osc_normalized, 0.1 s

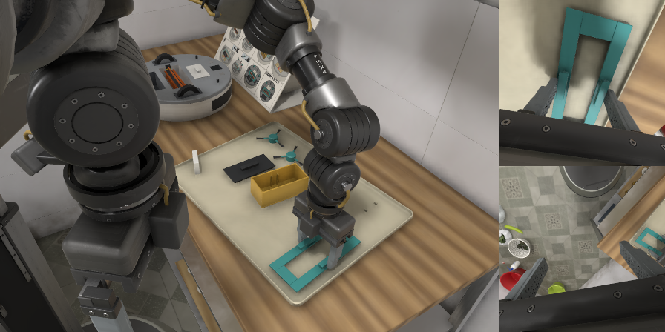R 349 -168 335, 0 0 -100, 0 100 0, 110. L 536 147 27, 0 0 -100, 75 -67 0, 70. Base. Camera 478 -370 668, -12 76 -64, 99 16 0

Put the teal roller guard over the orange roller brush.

[0.000, 0.000, 0.000, 0.000, 0.000, 0.000, -1.00, 0.000, 0.000, 0.000, 0.000, 0.000, 0.000, -0.09, 0.000, 0.000, 0.000]
